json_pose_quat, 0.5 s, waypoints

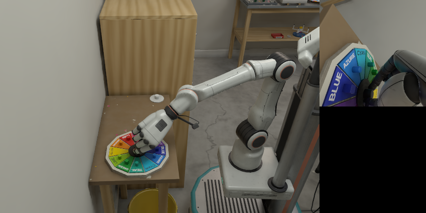R 582 195 42, 62 -22 -75, 36 93 3, 7, tips 21 47 176, 22 86 178, 10 63 89, -15 60 80, -31 60 72. Camera 457 1069 881, 3 -81 -58, -100 -4 0
{"arm": {"position": [0.582, 0.195, 0.042], "rotation": [0.350, 0.178, 0.918, -0.054], "gripper": 0.007, "thumb": [0.021, 0.047, 0.176], "index": [0.022, 0.086, 0.178], "middle": [0.010, 0.063, 0.089], "ring": [-0.015, 0.060, 0.080], "little": [-0.031, 0.060, 0.072]}}

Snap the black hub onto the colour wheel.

{"arm": {"position": [0.582, 0.194, 0.044], "rotation": [0.346, 0.177, 0.920, -0.056], "gripper": 0.000, "thumb": [0.023, 0.057, 0.174], "index": [0.024, 0.077, 0.175], "middle": [0.009, 0.063, 0.089], "ring": [-0.015, 0.061, 0.079], "little": [-0.030, 0.059, 0.073]}}
